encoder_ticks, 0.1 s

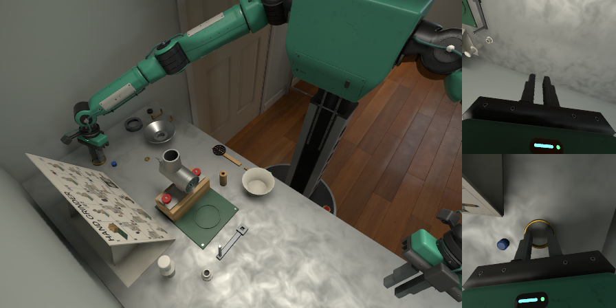R joints 57 39 -60 22 -98 60 141, 710 -614 16, 20 6 -98, 26 -97 0, 26. L joints 37 68 -30 112 75 -77 34, 581 396 306, 40 -22 -89, 2 97 -23, 15. Torso joints 820. Base. Camera 890 218 864, -50 -39 -77, -63 77 2
2701,2488,1362,2294,929,2733,3649,26,2468,2823,1708,3324,2898,1170,2435,15,820,0,0,2048

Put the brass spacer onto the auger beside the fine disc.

2702,2484,1363,2285,929,2732,3643,32,2469,2823,1707,3324,2898,1168,2435,15,820,0,0,2048
